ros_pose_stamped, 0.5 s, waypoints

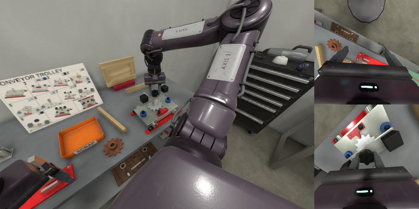R 340 -522 163, 0 0 -100, 82 58 0, 40. L 319 29 223, 0 0 -100, 0 100 0, 110. Camera 92 -76 537, 34 -65 -68, -89 -46 0
right_pose: {position: {x: 0.3402, y: -0.5224, z: 0.1627}, orientation: {x: -0.459, y: -0.888, z: 0.002, w: 0.002}}
right_gripper: {position: 0.0395}
left_pose: {position: {x: 0.3188, y: 0.0289, z: 0.2228}, orientation: {x: 0.000, y: -1.000, z: -0.001, w: 0.001}}
left_gripper: {position: 0.1100}

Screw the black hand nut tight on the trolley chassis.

right_pose: {position: {x: 0.3409, y: -0.5227, z: 0.1628}, orientation: {x: -0.459, y: -0.888, z: -0.002, w: 0.000}}
right_gripper: {position: 0.0575}
left_pose: {position: {x: 0.3191, y: 0.0290, z: 0.2228}, orientation: {x: 0.000, y: -1.000, z: 0.000, w: 0.001}}
